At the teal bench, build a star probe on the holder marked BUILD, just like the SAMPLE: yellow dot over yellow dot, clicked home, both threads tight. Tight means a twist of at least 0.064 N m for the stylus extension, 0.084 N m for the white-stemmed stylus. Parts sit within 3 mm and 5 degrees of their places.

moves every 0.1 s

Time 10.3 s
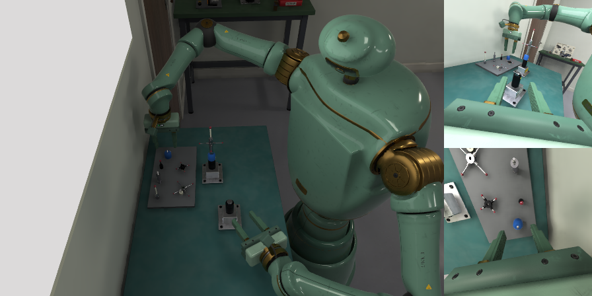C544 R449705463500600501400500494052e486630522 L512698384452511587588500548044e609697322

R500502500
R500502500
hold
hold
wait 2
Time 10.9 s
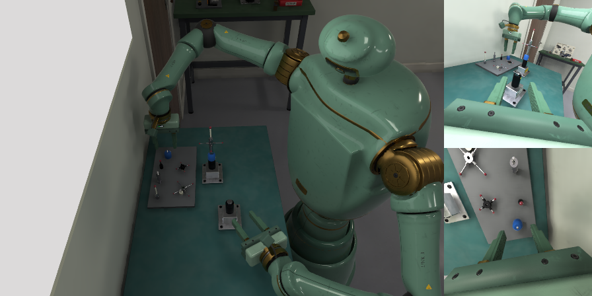C544 R449706463500600501400500494052e486630522 L512698384452511587588500548044e609697322

R502509501499500500494
R503518502
R502521502500500500500
R500519501
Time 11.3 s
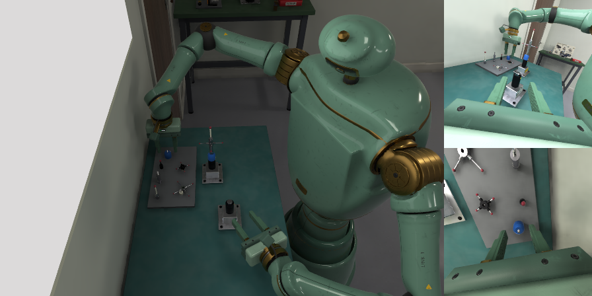C544 R450712463500600501400500494046e485633522 L512698385452511587588500548044e609697322

R500515500
R500511500
hold
R501501500
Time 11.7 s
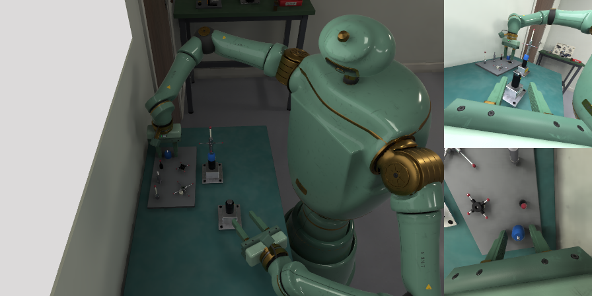C544 R450717463500600501400500494046e485636521 L512698384452511587588500548044e609697322

hold
R501500500500500500460
R500500500500500500460
R500499500500500500463
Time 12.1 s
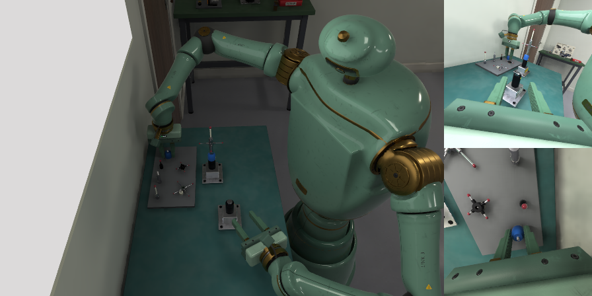C544 R450718463500600501400500494024e485636521 L512698384452511587588500548044e609697322

hold
hold
hold
R501485500
R502469497500498500500
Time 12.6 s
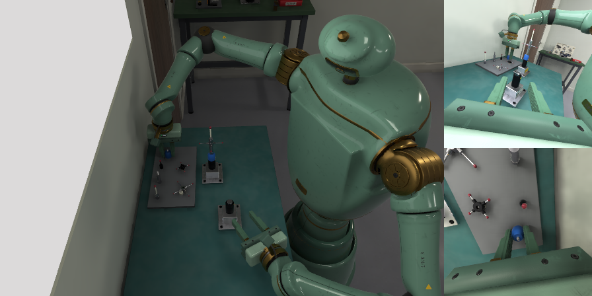C544 R450715463500600501400500494024e485635522 L512698384452511587588500548044e609697322

R505462489500485500500
R508464481500471500500e499477490
R513474474500459500500
R518486471500452500500
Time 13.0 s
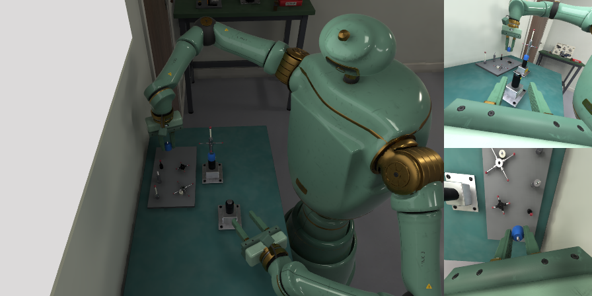C544 R453701456499600500410500457024e485626518 L512697384452511587588500548044e609696322

R519492469500450500500
R519492469500449500500
R519492469500449500500
R519491468500449500500
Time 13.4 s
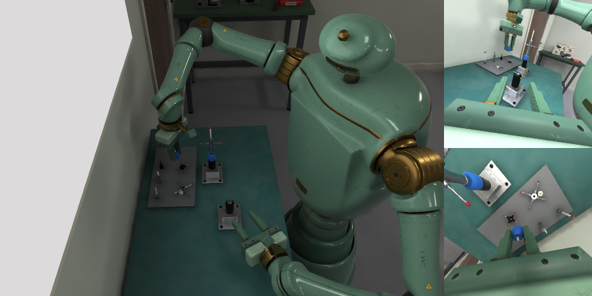C544 R462698443499600501465500406024e483623509 L512698384452511587588500548044e609696322

R519491468500449500500
R519492469500448500500e498490474
R519493471499448499500e499491475
R519494473499449499500e500492477
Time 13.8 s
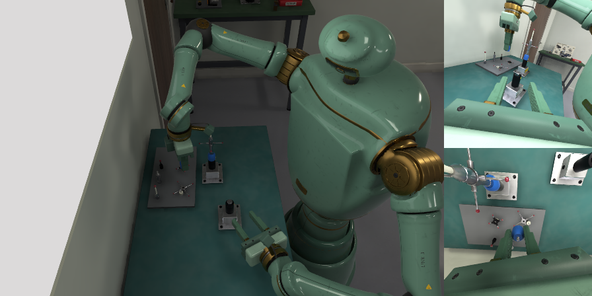C544 R469694430499600500541500409024e482619497 L512698384452511587588500548044e609697322

R519494473499449500500
R520495474500449500500
R520496475500449500500
R520497477500449500500
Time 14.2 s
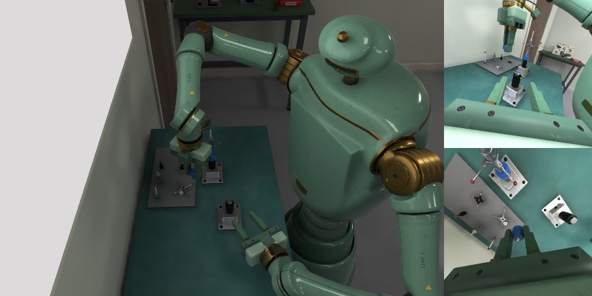C544 R477692418500600500593500463024e482616487 L512698384452511587588500548044e609697321

R521497480499449500500
R522496482499449499500
R521496485500448499500
R521497487500448500500
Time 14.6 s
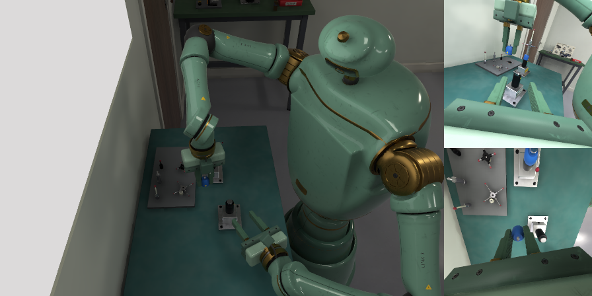C544 R486691410501600499592500538024e483614479 L512698384452511587588500548044e609697321

R522498487500449500500
R522500487500449500500
R522501488500449500500
R522501490500450500500
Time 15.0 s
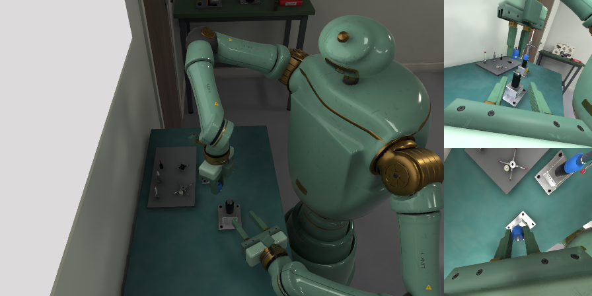C544 R496691404500600500540500592024e485613472 L512698384452511587588500548044e609697321

R519502491500456500500
R516503491500463499500
R511505494500474499500
R506507497500484500500
